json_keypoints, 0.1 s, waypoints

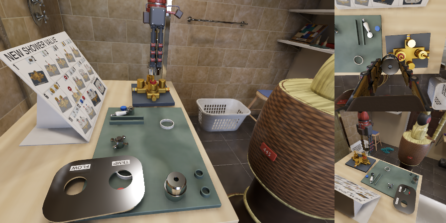R 517 -363 203, 0 1 -100, -4 -100 -1, 51. Camera 631 310 372, -23 -83 -51, -97 22 8
{"arm": {"points": [517.2, -363.9, 322.7, 518.5, -327.4, 203.0, 515.4, -398.6, 202.5]}}

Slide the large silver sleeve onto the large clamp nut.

{"arm": {"points": [513.2, -399.5, 320.5, 513.5, -366.8, 200.6, 513.7, -431.9, 200.5]}}
